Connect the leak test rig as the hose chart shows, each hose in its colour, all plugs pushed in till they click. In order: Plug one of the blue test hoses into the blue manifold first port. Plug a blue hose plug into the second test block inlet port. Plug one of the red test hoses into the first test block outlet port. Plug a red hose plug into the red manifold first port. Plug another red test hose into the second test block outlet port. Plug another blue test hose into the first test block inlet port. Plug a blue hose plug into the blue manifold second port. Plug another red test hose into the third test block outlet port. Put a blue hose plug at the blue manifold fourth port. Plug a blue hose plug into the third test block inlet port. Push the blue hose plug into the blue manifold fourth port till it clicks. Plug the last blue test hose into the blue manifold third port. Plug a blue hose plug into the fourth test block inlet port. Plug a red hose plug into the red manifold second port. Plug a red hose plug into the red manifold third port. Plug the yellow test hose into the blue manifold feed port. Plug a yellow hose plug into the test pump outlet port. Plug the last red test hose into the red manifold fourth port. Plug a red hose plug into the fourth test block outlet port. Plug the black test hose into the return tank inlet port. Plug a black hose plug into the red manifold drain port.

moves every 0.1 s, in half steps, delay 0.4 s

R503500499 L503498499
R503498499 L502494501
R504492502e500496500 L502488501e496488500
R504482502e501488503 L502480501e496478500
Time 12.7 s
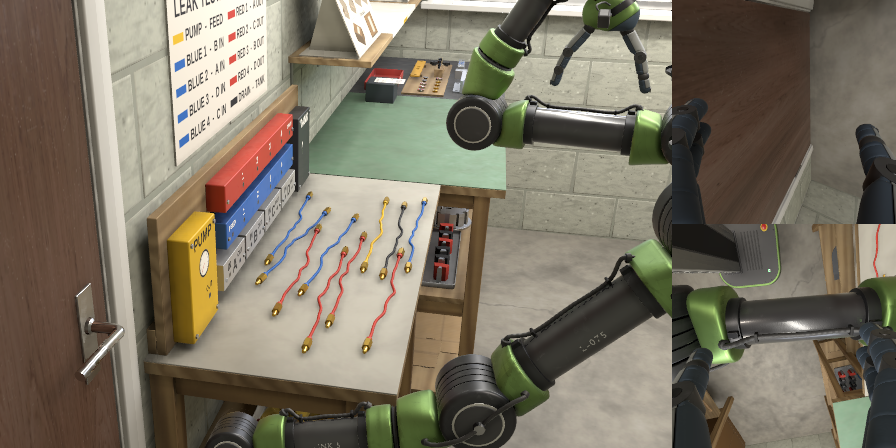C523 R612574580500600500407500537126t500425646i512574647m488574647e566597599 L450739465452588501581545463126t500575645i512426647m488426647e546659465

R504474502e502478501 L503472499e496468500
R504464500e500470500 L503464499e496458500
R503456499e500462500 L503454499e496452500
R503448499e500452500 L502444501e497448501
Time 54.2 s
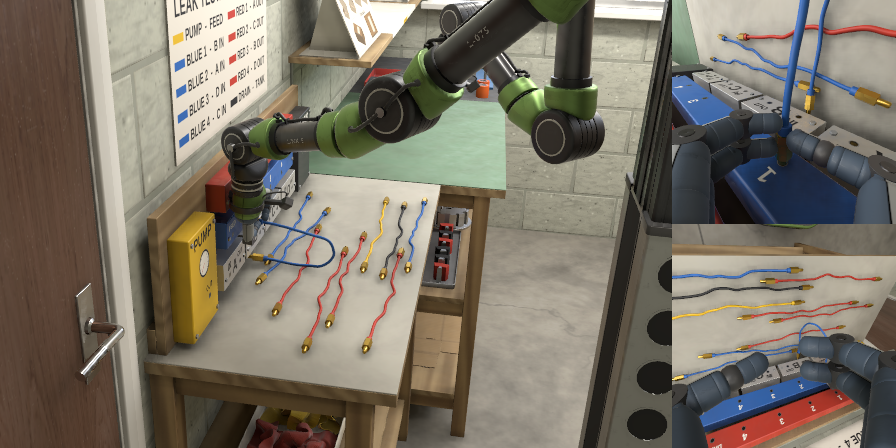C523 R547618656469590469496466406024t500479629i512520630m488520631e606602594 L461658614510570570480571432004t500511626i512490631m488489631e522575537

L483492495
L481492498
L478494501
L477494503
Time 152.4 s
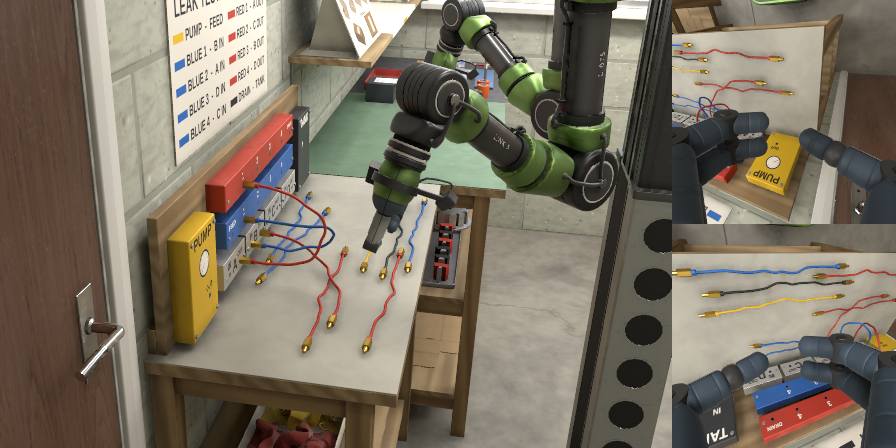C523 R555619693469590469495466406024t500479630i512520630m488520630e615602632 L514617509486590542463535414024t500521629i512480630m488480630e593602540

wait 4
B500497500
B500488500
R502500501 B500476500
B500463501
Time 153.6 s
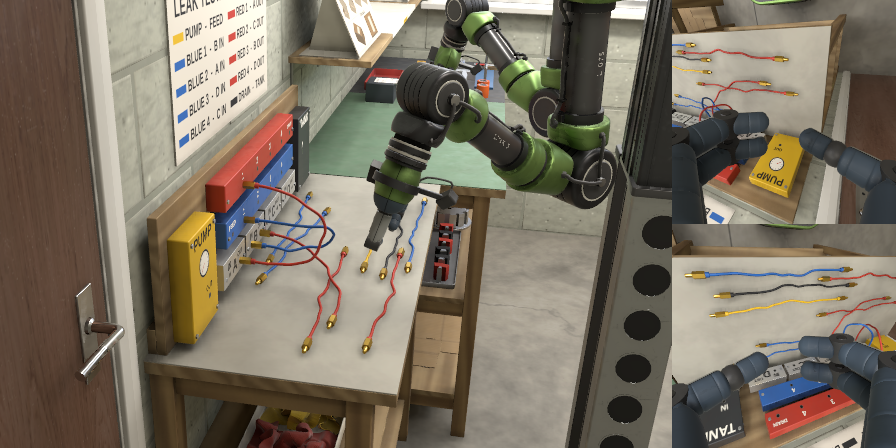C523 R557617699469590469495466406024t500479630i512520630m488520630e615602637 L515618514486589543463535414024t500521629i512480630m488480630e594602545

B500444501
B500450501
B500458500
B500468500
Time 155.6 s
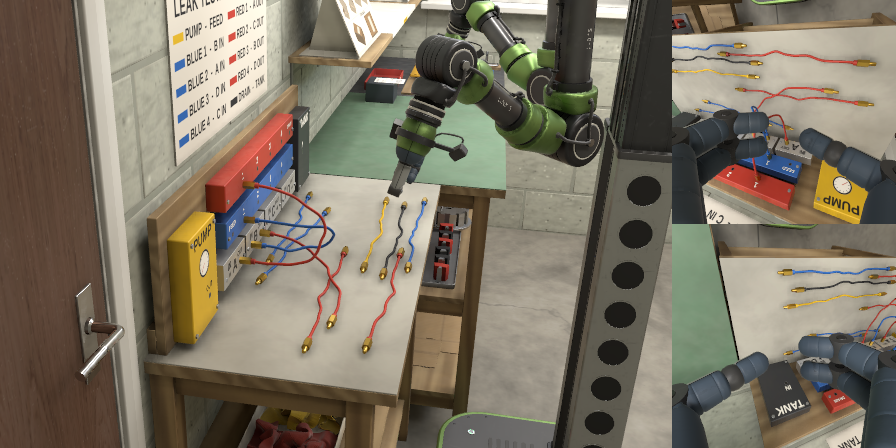C523 R567618747469590468496466406024t500479630i512520630m488520630e626602685 L526617562486590542463535414024t500521629i512480630m488480630e606602593

R405568467503526497500
R396576463504536495500
R392580462505544493500
R393578460504552491500
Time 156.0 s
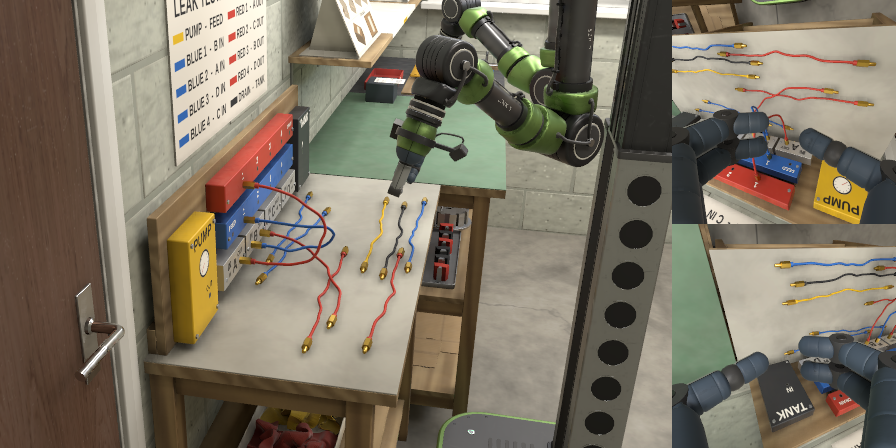C523 R560624744469590470491466406024t500479630i512520630m488520630e627602685 L526617562486590542463534414024t500521629i512480630m488480630e606602593

R397574462504556491500
R404568460504560491500
R413564460502562490500
R421558455500562489500
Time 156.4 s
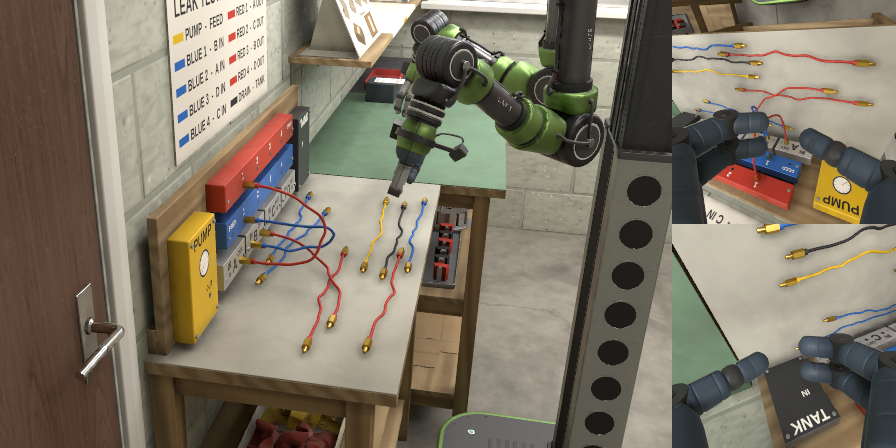C523 R542637738467592479470469410024t500479630i512520630m488520630e627602690 L526617562486590542463534414024t500521629i512480630m488480630e606602593

R429554454500564491500
R435548450498564490500
R438542447497564492500
R443534445494562498500
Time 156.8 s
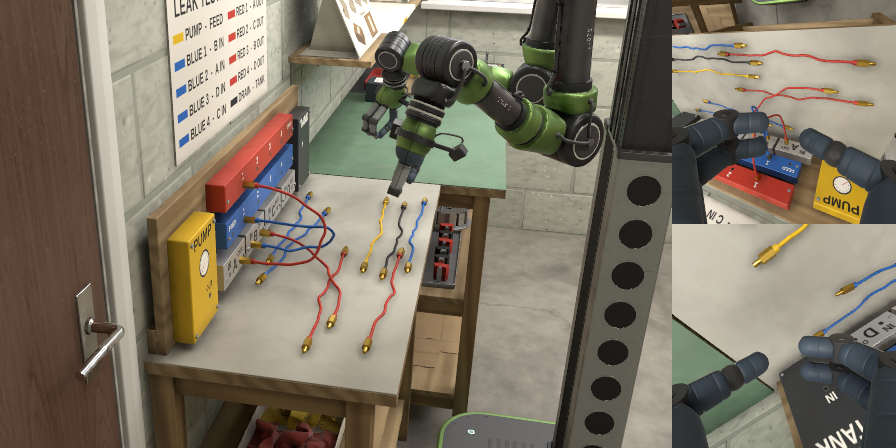C523 R525649732468594493439473426024t500479630i512520630m488520630e616603696 L526617562486590542464534413024t500521629i512480630m488480630e606602593

R450530445493560506500
R454528445491562507500
R459528445489564506500
R457524444486568503500
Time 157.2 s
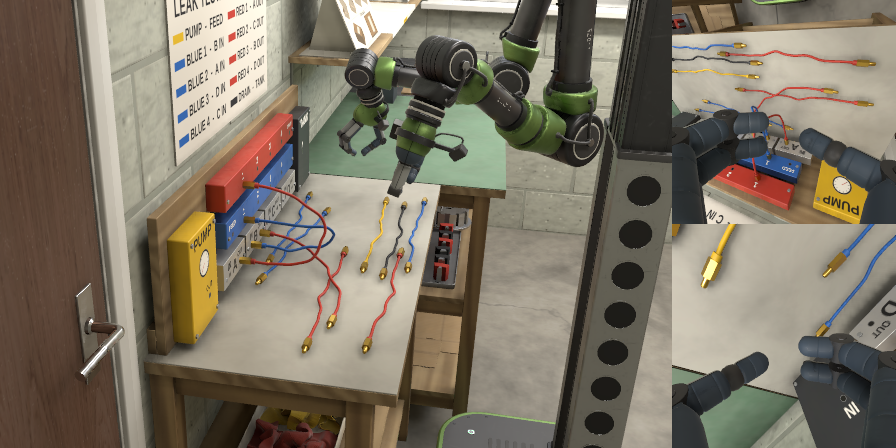C523 R513658723472596503414477455024t500479630i512520630m488520630e600601698 L526617562486590542464534414024t500521629i512480630m488480630e606602593

R456524446484570497500
R457520444483570488500
R460516446483568479500
R465512450482562477500
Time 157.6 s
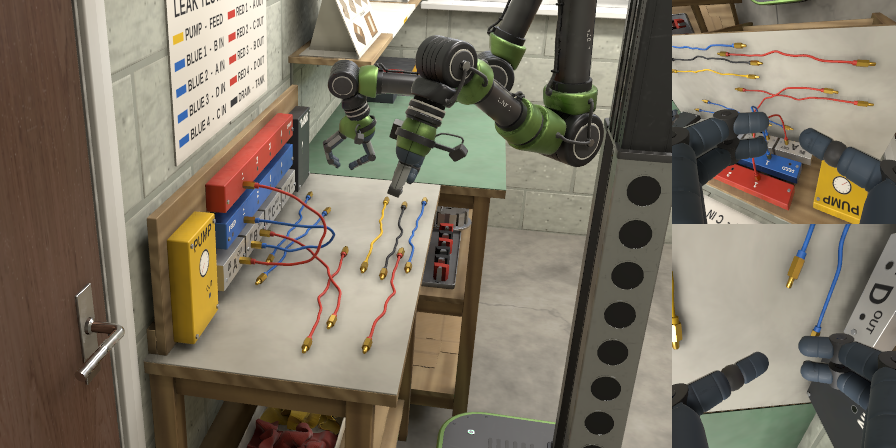C523 R505663713472596509404473490024t500479630i512520630m488520630e591598698 L526617562486590542463534414024t500521629i512480630m488480630e606602593

R473510458482554481500
R484506467487540490500
R493502475492528494500
hold
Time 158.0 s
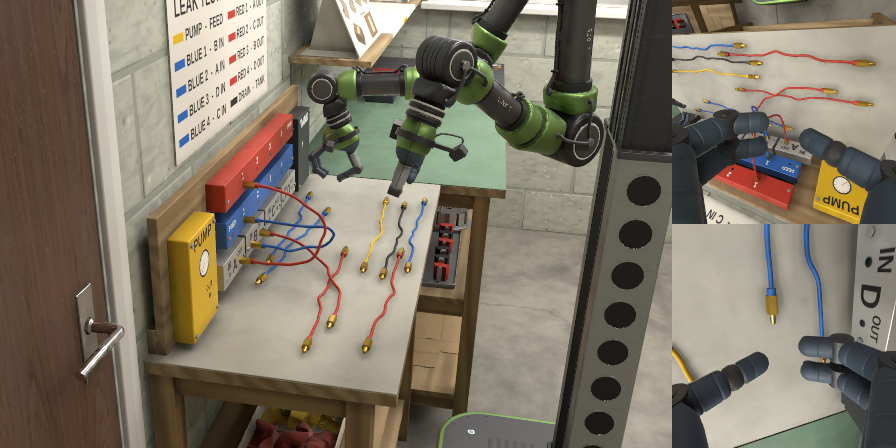C523 R498667703483598510407481532024t500479630i512520630m488520630e577593698 L526617562486590542464534414024t500521629i512480630m488480630e606602593

R501498494
R501498498499502502500
hold
hold
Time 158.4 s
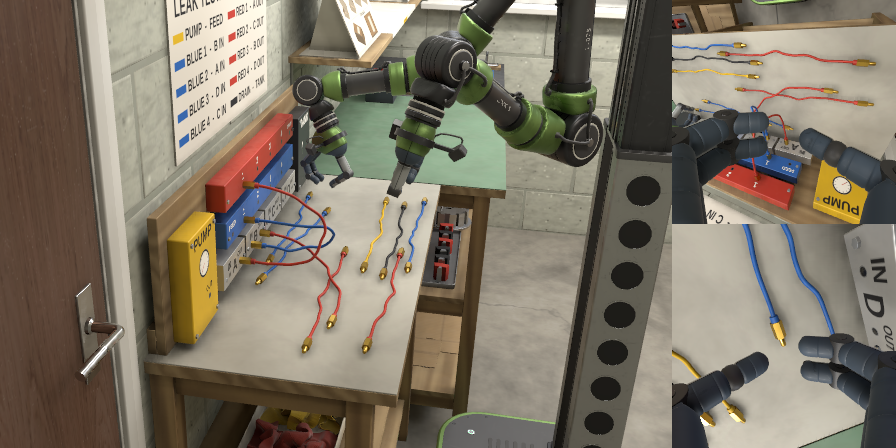C523 R495668698493600506417491554024t500479630i512520630m488520630e568587698 L526617562486590542463535414024t500521629i512480630m488480630e606602593

hold
R502504501 L502504501
R502516501e496516500 L504516502e498518499
R502532501e497532501 L504532502e498534499
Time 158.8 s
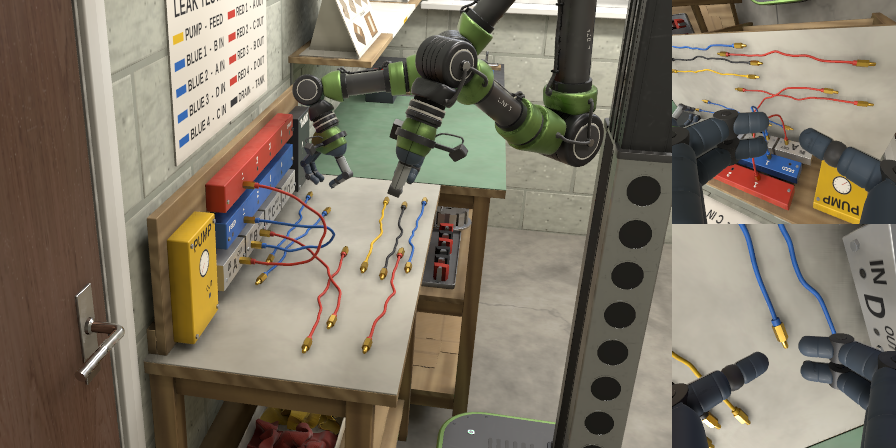C523 R495668697492600506417491556024t500479630i512520630m488520630e567587698 L526617561486590542464535414024t500521629i512480630m488480630e606602593

R504540502e497544501 L502540501e496546498
R502536501e497538501 L502536501e496540498
R502522501e497524501 Le496526498
L503508499
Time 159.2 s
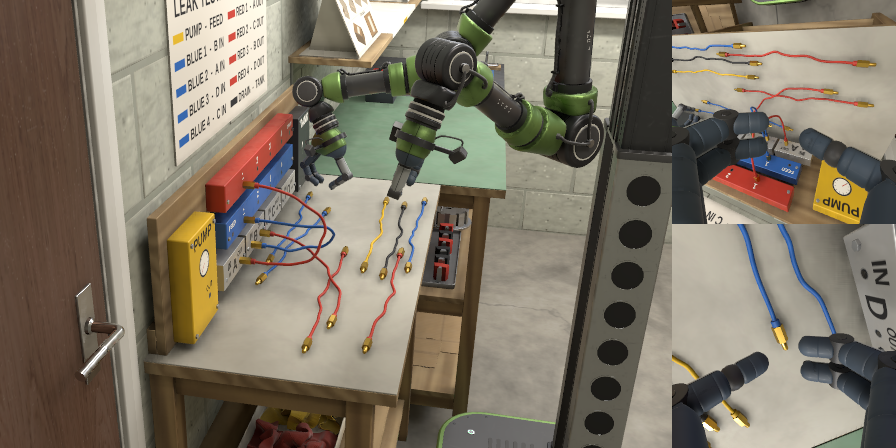C523 R494670697492600506418490556024t500479630i512520630m488520630e567587698 L526619562486590542464535414024t500521629i512480630m488480630e606603593

hold
hold
hold
hold
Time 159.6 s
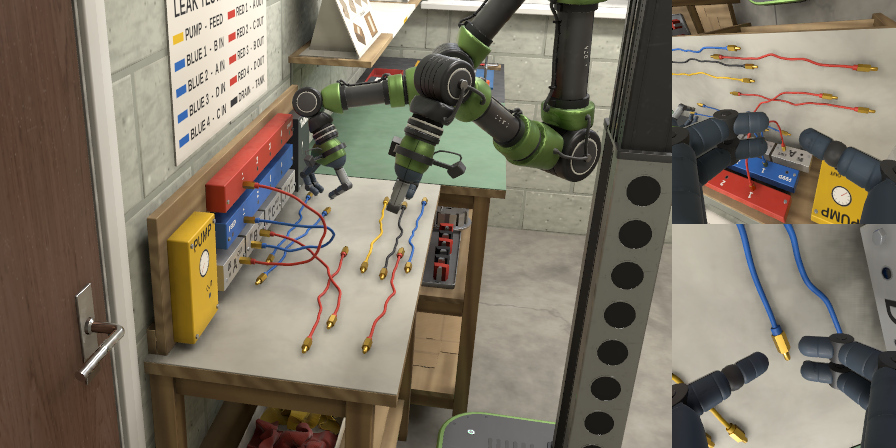C523 R494676697492600506417491556024t500479630i512520630m488520630e567594698 L526625562486590542464535414024t500521629i512480630m488480630e606609593

hold
R501532498500496500500
R502562494500494500500
R504570495
R503556497
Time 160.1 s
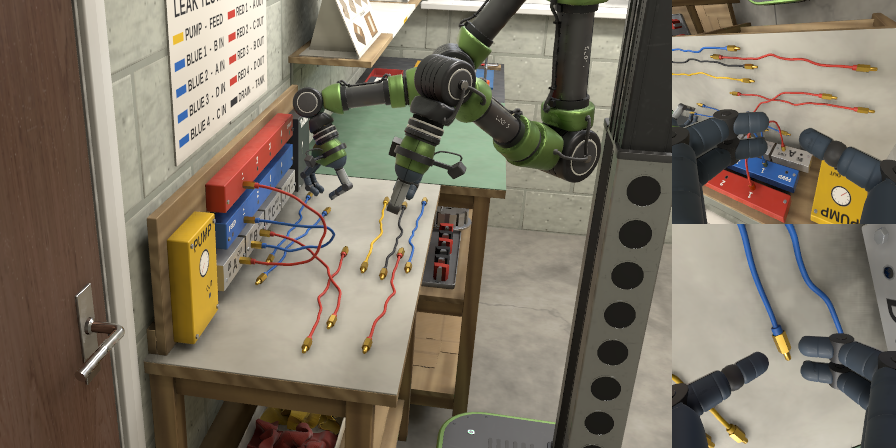C523 R495676697492600506417490556024t500479630i512520630m488520630e567595698 L526625561486590542463535414024t500521629i512480630m488480630e606610593

R504536500
R506522501
R504510502
hold
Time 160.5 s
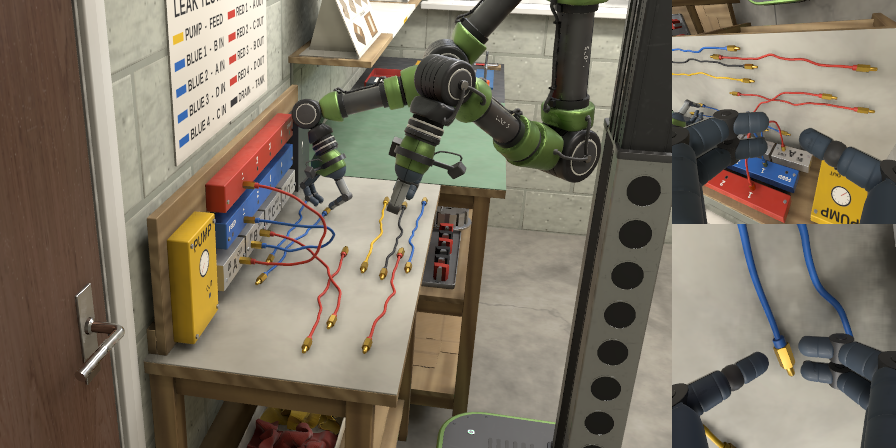C523 R495684697492600506416491554024t500479630i512520630m488520630e563591698 L526625561486590542464535414024t500521629i512480630m488480630e606610593

Rt500498502
Rt500502502i500496500m500496500
Rt500503502i500495500m500495500
Ri500495500
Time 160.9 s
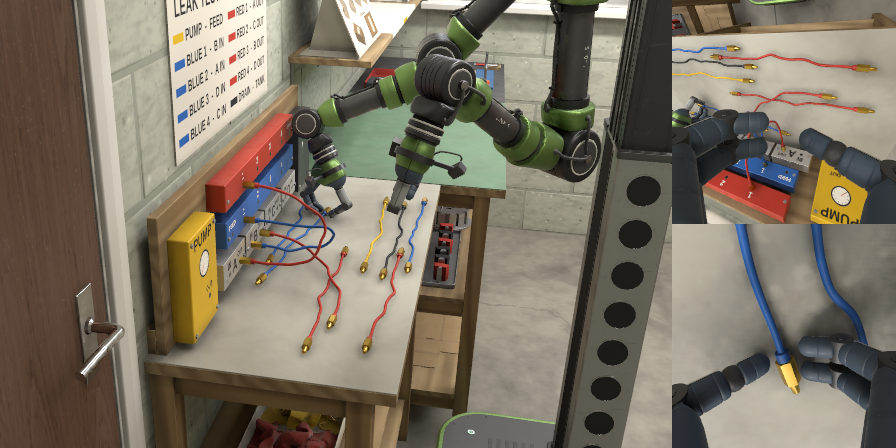C523 R495688696492600505416491553022t500481628i512520630m488520630e559588698 L526625561486590542463535414024t500521629i512480630m488480630e606610593

Rt500503502i500495500m500495500
Rt500500502i500495500m500498500
Rt500497502i500495500m500501500
Ri500495500m500501500
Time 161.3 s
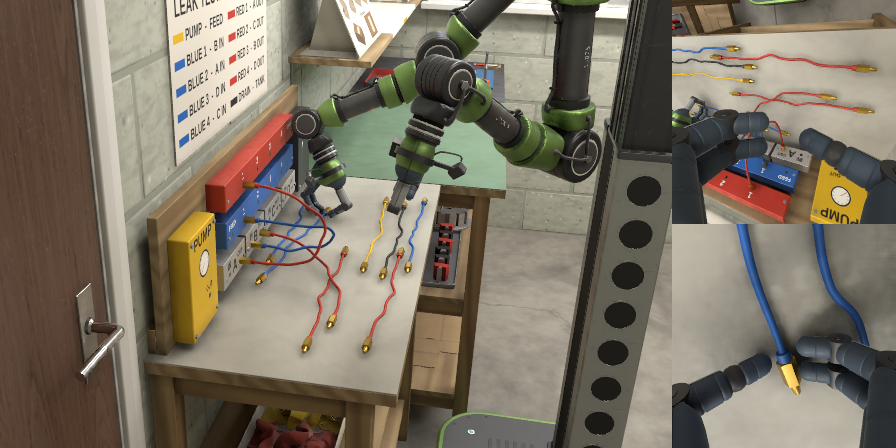C523 R495689696493600505416491553018t500483628i512517630m488518630e558588698 L526625561486590542463535414024t500521629i512480630m488480630e606610593

R504504502i500495500
R504500502i500495500
R504496500t500498502i500500499m500499500
R506490501t500504499i500497498m500495498
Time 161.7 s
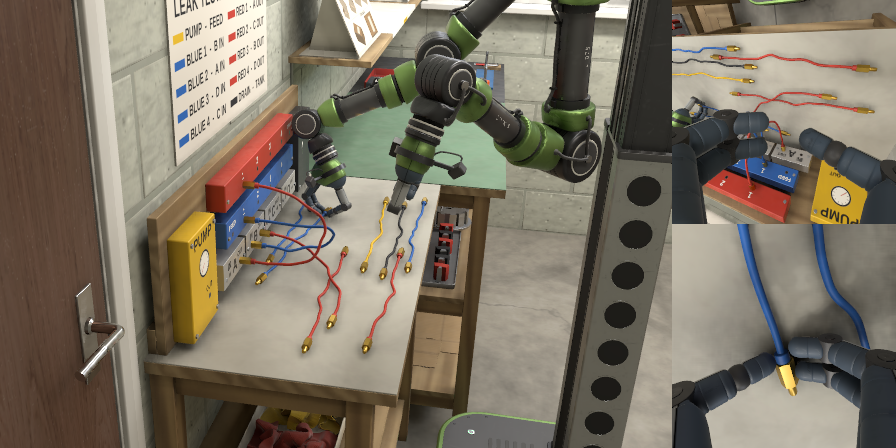C523 R495689696492600505416491553012t500485628i512512631m488516631e558588698 L526625561486590542463535414024t500521629i512480630m488480630e606610593

R506482501t500510495i500494496m500491496
R504472502t500511493i500493495m500491495
R501456503t500506497i500495497m500495498
R502448501t500505498i500494497m500494497
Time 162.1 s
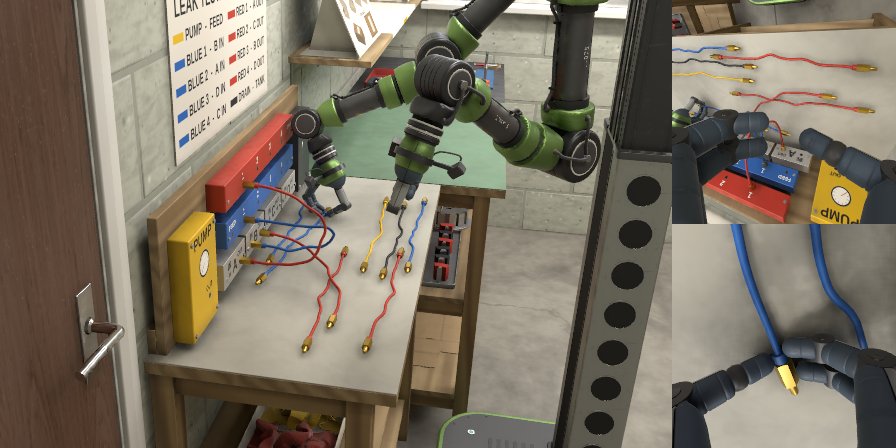C523 R494688696492600505416491553011t500483628i512507631m488517631e559589698 L526625561486590542463535414024t500521629i512480630m488480630e606610593

R502456501
Rt500504499i500495498m500495498
Rt500503499i500496498
Rt500505498i500495498m500494498
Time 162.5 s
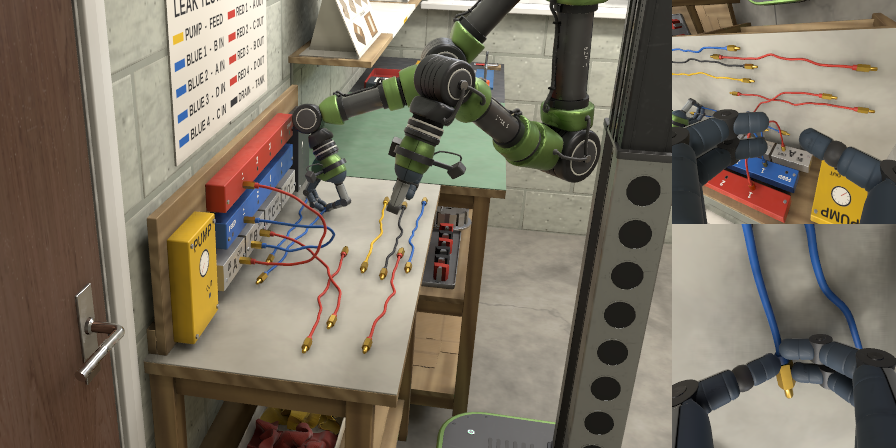C523 R495684697492600505416491553003t500489626i512505629m488512629e563592698 L526625561486590542463535414024t500521629i512480630m488480630e606610593

Rt500506497i500494497m500493497
Rt500505498i500495497m500494497
Rt500507496i500494496m500493496
hold
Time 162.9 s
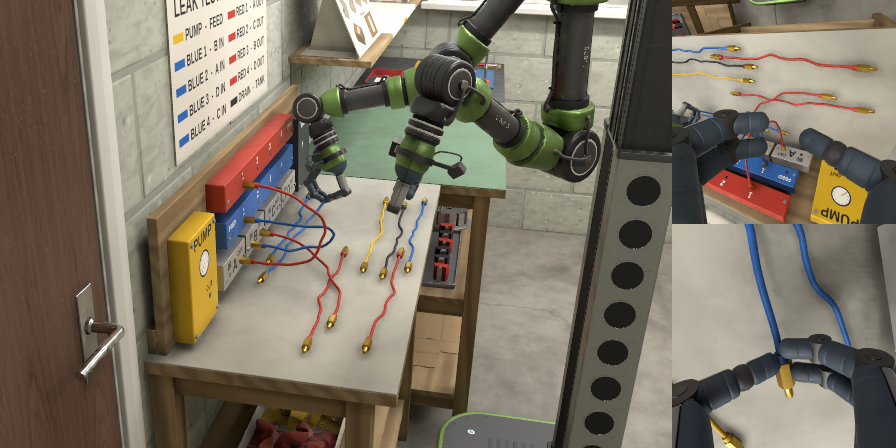C523 R495679697492600505416490553003t500488627i512505629m488512630e566594698 L526625561486590542464535414024t500521629i512480630m488480630e606610593

R504498502
hold
hold
R502498501
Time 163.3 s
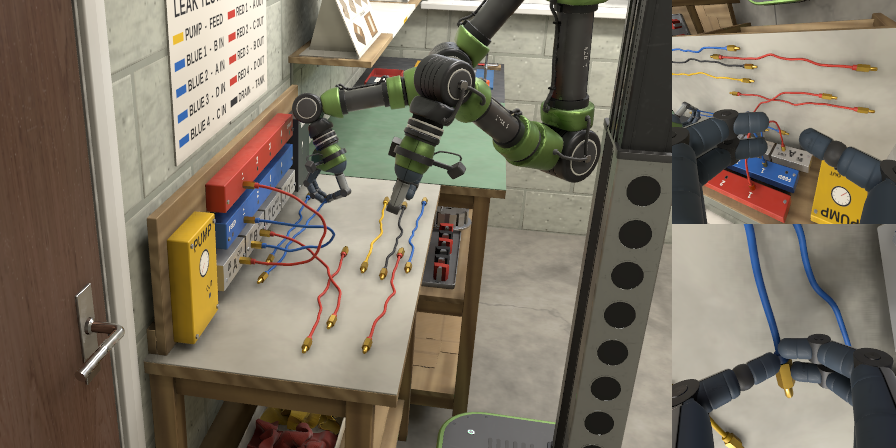C523 R495679697492600505416491553003t500488627i512504630m488512630e566594698 L526625561486590542463535414024t500521629i512480630m488480630e606610593

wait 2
R502494501 L504494502
R502480501e497480501 L504482502e500482500
R502464501e497464501 L502466501e500466500
R502456501e497450501 L502456501e500454500
R504462500t500507497e497456501 L503462499e500458500
R504476500 L504476500
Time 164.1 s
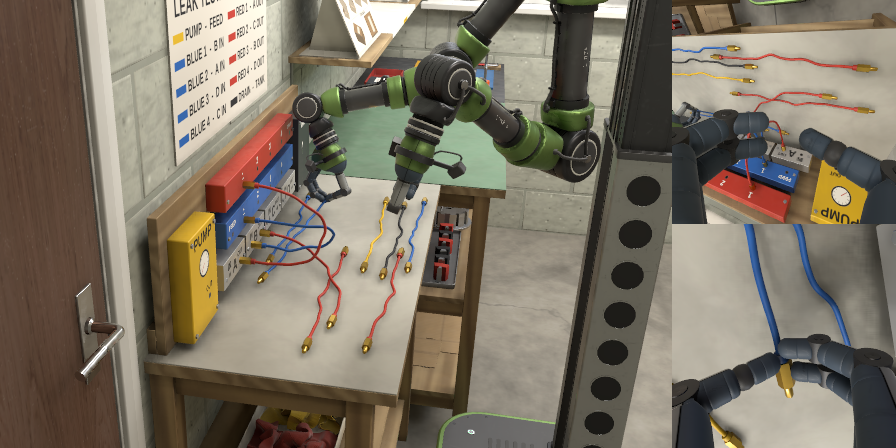C523 R495679697492600505416490553002t500489627i512504630m488512630e566594698 L526625562486590542464535414024t500521629i512480630m488480630e606610593

hold
Ri500493496
Rt500507496m500492496
hold
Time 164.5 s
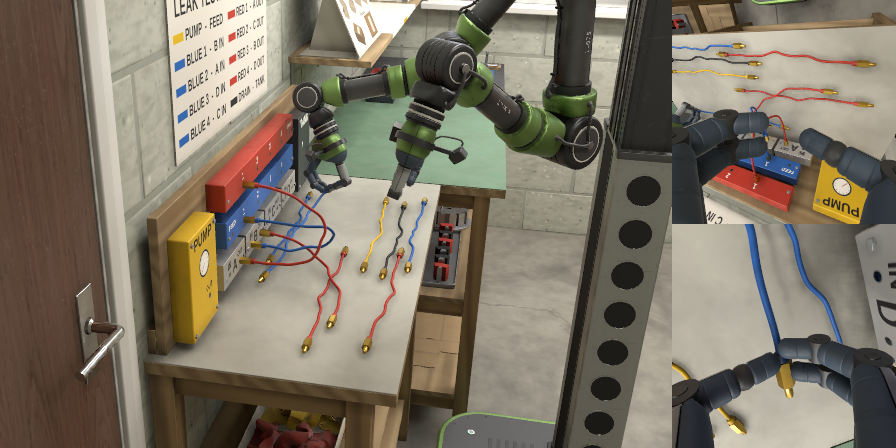C523 R495672697492600505416490554002t500489627i512504630m488512630e566588698 L526618561486590542463534414024t500521629i512480630m488480630e606603593

R502498501 L502498501
hold
hold
hold
R508500501 L500504509
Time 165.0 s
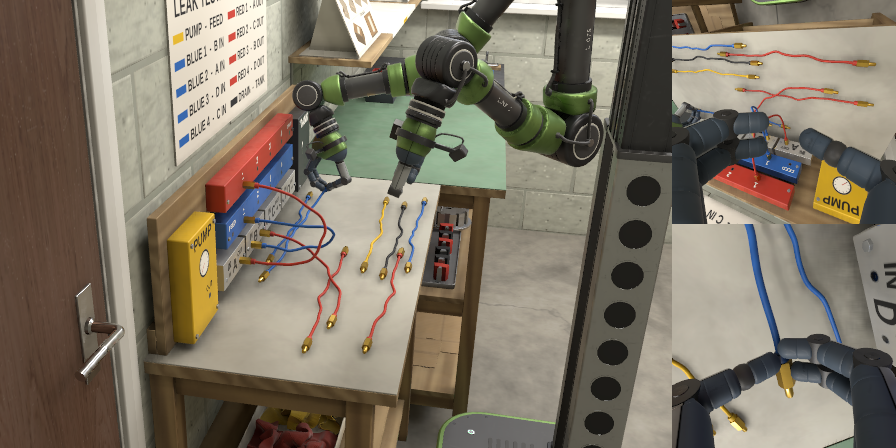C523 R495672697492600505416491553002t500489627i512504630m488512631e566586698 L526617561486590542464535414024t500521629i512480630m488480630e606602593

R516500503 L497512523
R533502505 L492526549498498499500
R550504506 L487540575498494499500
R570504509500502500500 L482552597498490499500
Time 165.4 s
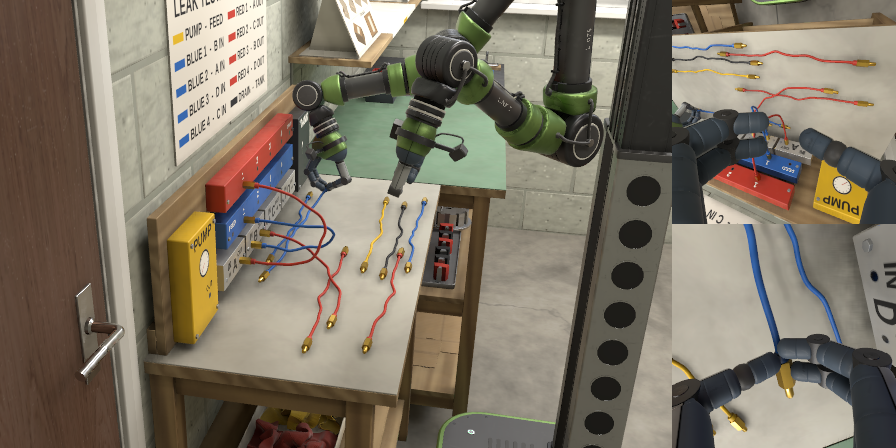C523 R495671697492600505416490553002t500489627i512504630m488512631e566586698 L526617562486590542464535414024t500521629i512480630m488480630e606602593

R587504512502506501500 L476560610496488498500
R602504512505512504500 L476564616494484498500
R613504512508516508500t500508495 L475566618494482498500
R622502516508520508500t500509495i500493496m500491495 L474566620493476497500
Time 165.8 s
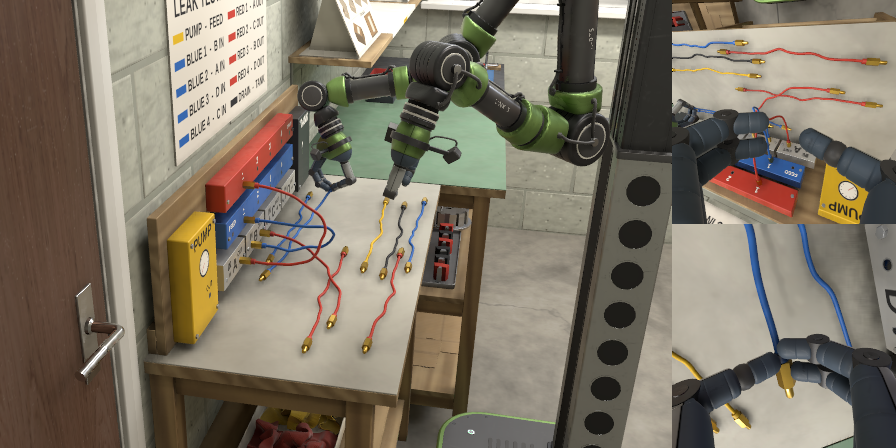C523 R499672697492600505416491553002t500489627i512504630m488512631e571590698 L524621568486590541465534413024t500521629i512480630m488480630e610602593

R627502523508522508500t500511494i500493496m500489494 L472568623493472495500
R627502523507522503500t500511493i500495497m500488493 L469570626492468492500
R629502519506522501500t500510494i500495498 L464572628493464491500
R629500515506520496500t500510494m500487493 L465570626491460490500
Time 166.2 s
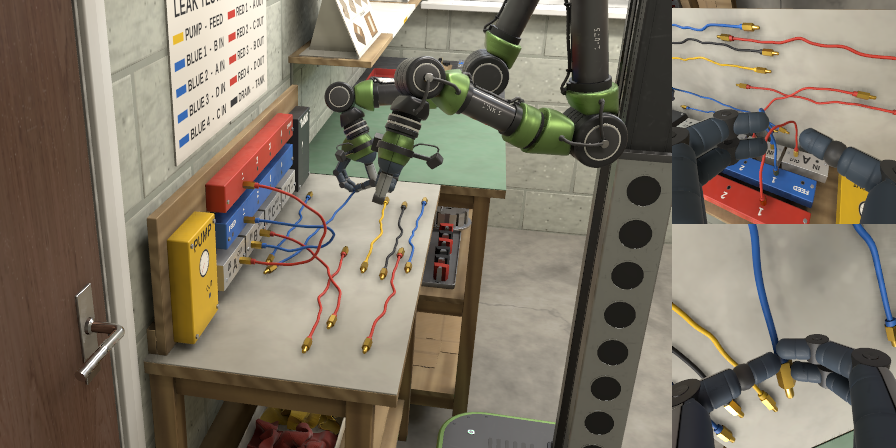C523 R515673700490599508419487558001t500489627i512502629m488512631e591598697 L520632588484592537473532409024t500521629i512480630m488480630e616601588

R631500514504520495500 L467566625490458487500
R631498514505520493500 L471564622491454485500
R629496515505520493500 L470564620494452484500
R616494514503518493500 L470564618497452486500
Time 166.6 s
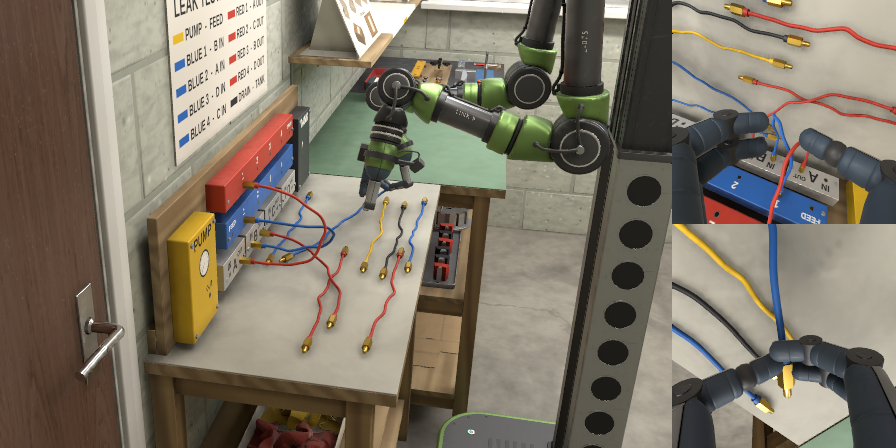C523 R537673703489598514428482567000t500491627i512498627m488512631e615603695 L514645609482594529491528404024t500521629i512480630m488480630e606602583

R602492512503514493500 L469562615499452487500
R576496507501512494500 L472556604499454487500
R551500503 L476546590498456484500
R528502501502504496500 L484534567498464484500
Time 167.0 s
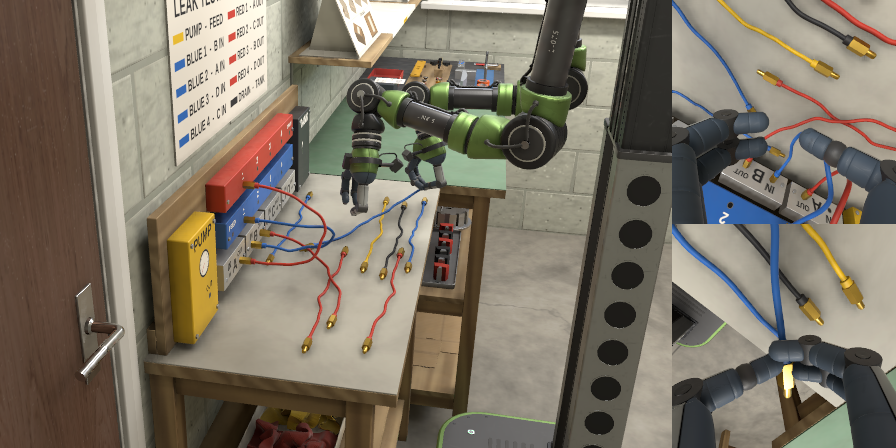C523 R559673706493598517436483575000t500491627i512498627m488513632e635602691 L508657630483597519519522404024t500521629i512480630m488480630e588602592

L491522546497474486500
hold
hold
hold
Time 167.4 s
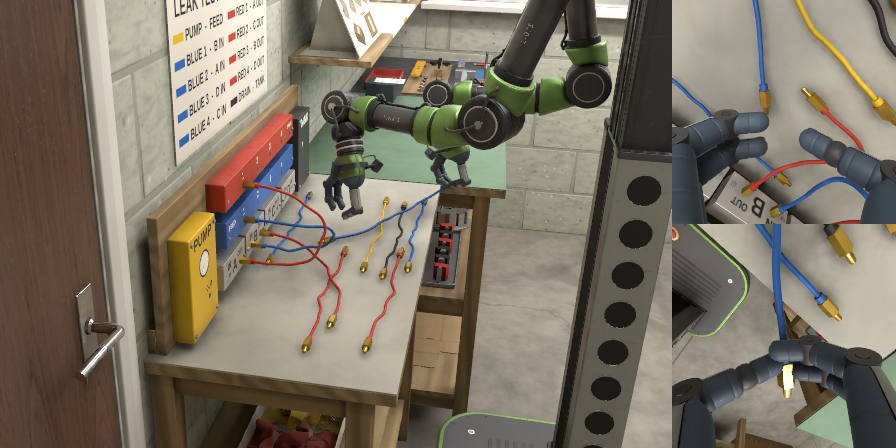C523 R574672708498598518441484579000t500491627i512498627m488513632e645599687 L503667649487598513547518413024t500521629i512480630m488480630e570598606

hold
L501500498500500500500
R501500498 L500500500
hold
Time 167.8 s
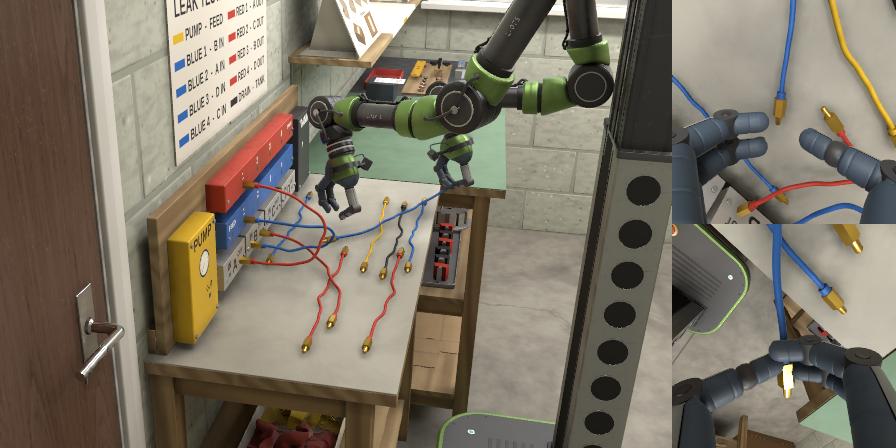C523 R575673708499598519442484580000t500491627i512498627m488513632e646599686 L501670655491599510557513419024t500521629i512480630m488480630e563593612

hold
hold
hold
hold
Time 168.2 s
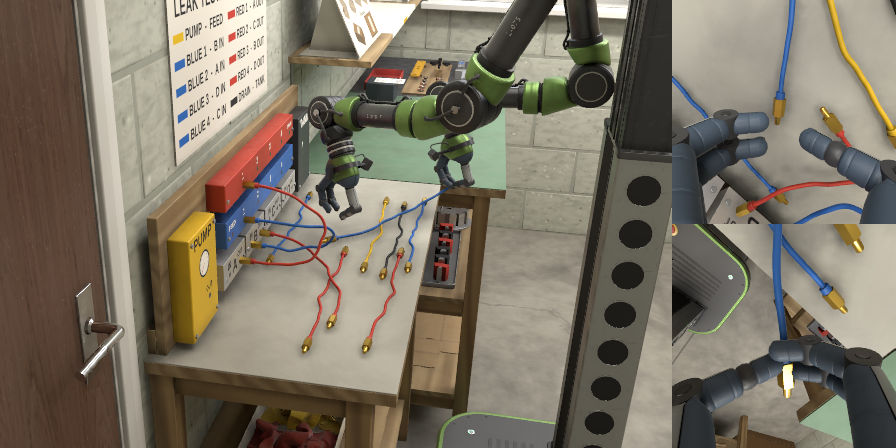C523 R575673708499598519442484580000t500491627i512498627m488513632e646599686 L502670655492599511557513419024t500521629i512480630m488480630e563593612

hold
R506500501503506497500 L508500501
R515500506510512491500 L517500507
R527500514520522485500 L530500522502502501500
R537498520528530480500 L539500535502504501500
R546498524532534477500 L547500542502506501500
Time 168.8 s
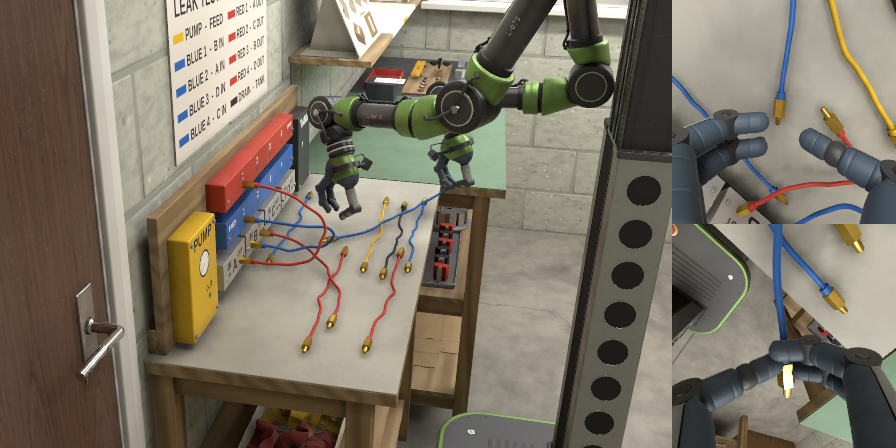C523 R575673708500598519442484580000t500491627i512498627m488513632e646599686 L501670655492599510557513419024t500521629i512480630m488480630e563593612

R550500526532534477500 L549500543502506501500
R541500522523528482500 L541500535
R529500515516520487500 L527500523502504501500
R516498509 L515498511502502501500
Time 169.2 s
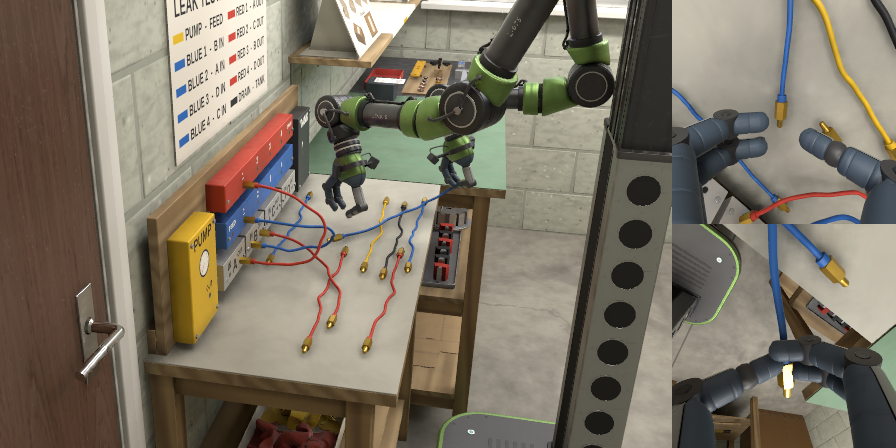C523 R580673711512595530451479585000t500491627i512498627m488513632e646599687 L506671659491599511556514418024t500521629i512480630m488480630e565594612

hold
hold
hold
L501500498
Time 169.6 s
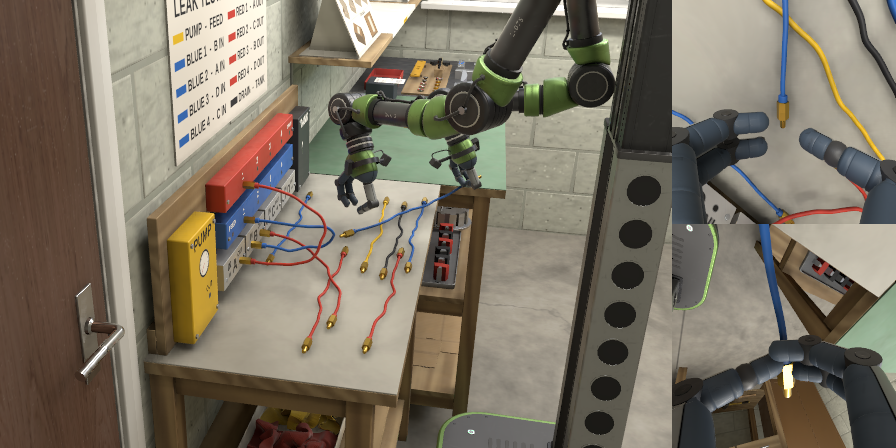C523 R586673715527588540462472588000t500491627i512498627m488513632e646599688 L512671665491599512554515417024t500521629i512480630m488480630e568595614

hold
R502500496 B500499500
R501500494 B500498500
R498500488 B500495500
R498500484 B500493500
R496500479 B500490500
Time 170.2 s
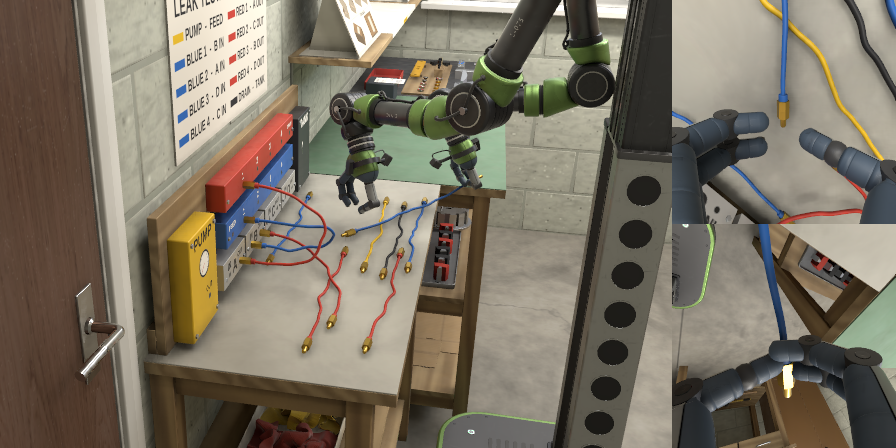C523 R587673716527587540463471588000t500491627i512498627m488513632e646599688 L513671666491599513553515417024t500521629i512480630m488480630e568595614

R495500476 B500489500
R495498472 B500487500
R495498467 B500486500
R494498465 B500485500
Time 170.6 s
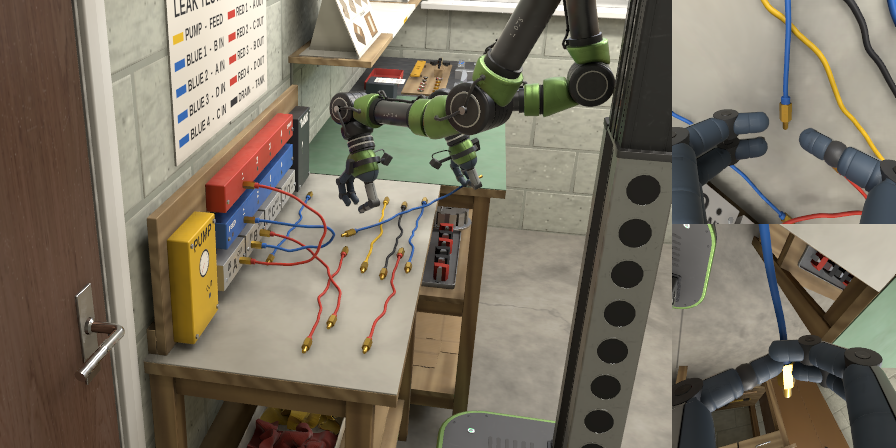C523 R587673716527587540463471588000t500491627i512498627m488513632e647599690 L513671667491599513554516417024t500521629i512480630m488480630e569595616

R493500462 B500485500
R493500462 B500485500
R494500463 B500485499
R494498465 B500485499
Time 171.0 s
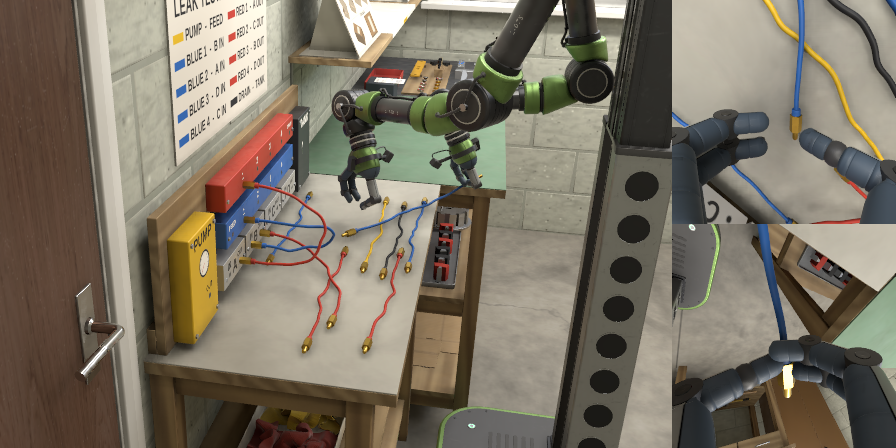C523 R587673716527587540463471588000t500491627i512498627m488513632e648599698 L514671673491599513553515417024t500521629i512480630m488480630e570595621

R495498467 B500487500
R496498470 B500489500
R497500472500502500500 B500490500
R497500477 B500492500
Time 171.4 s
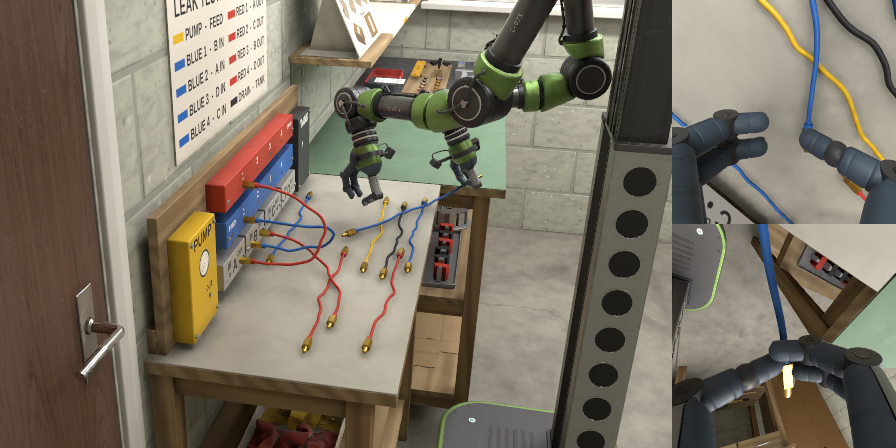C523 R587673716527587540463471588000t500491627i512498627m488513632e649599708 L516671679491599513553515417024t500521629i512480630m488480630e571595627

R498498484 B500495500
R500498489
hold
hold
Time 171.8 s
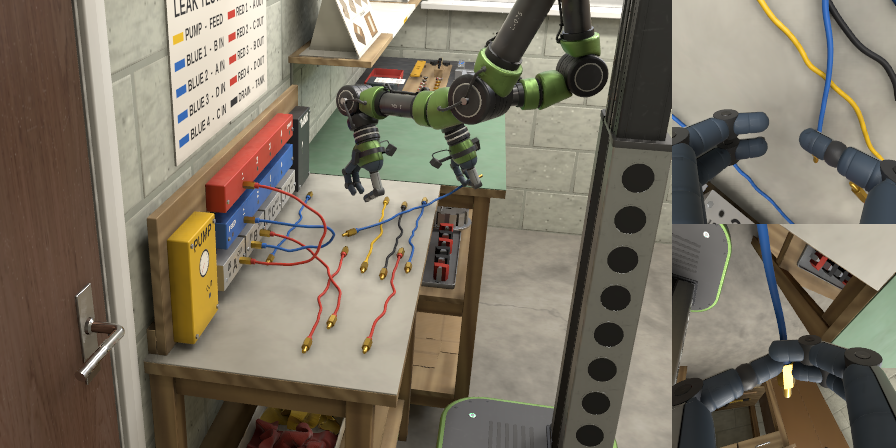C523 R587673717528587540463471588000t500491627i512498627m488513632e649599715 L517671684491599512553515417024t500521629i512480630m488480630e572595633

hold
hold
hold
L500502491501500503500
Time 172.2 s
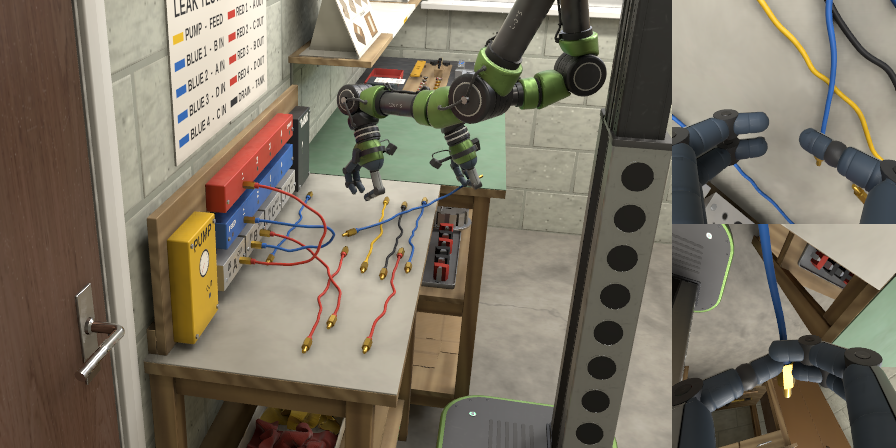C523 R587673716528587540464471589000t500491627i512498627m488513632e649600717 L517671686491599512553515417024t500521629i512480630m488480630e573595634

L495506481503498503500
L488512458501496503500
L481516439498492499500
L477520427497490497500
